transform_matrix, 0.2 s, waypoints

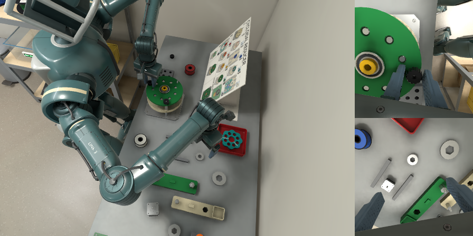R 462 -319 181, 0 0 -100, 54 -84 0, 106. L 284 12 128, 1 0 -100, -86 51 0, 30. Base. Camera 330 -622 883, 7 50 -86, 100 -8 3
right matrix: 0.843 0.537 -0.002 0.462 0.537 -0.843 -0.003 -0.319 -0.003 0.002 -1.000 0.181; gripper: 0.106
left matrix: -0.508 -0.861 0.006 0.284 -0.861 0.508 0.002 0.012 -0.005 -0.004 -1.000 0.128; gripper: 0.030
base: 0.000 0.000 0.000

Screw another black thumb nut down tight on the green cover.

right matrix: 0.843 0.537 -0.001 0.462 0.537 -0.843 -0.003 -0.319 -0.003 0.002 -1.000 0.181
left matrix: -0.472 -0.881 0.006 0.284 -0.881 0.472 0.002 0.012 -0.005 -0.004 -1.000 0.128
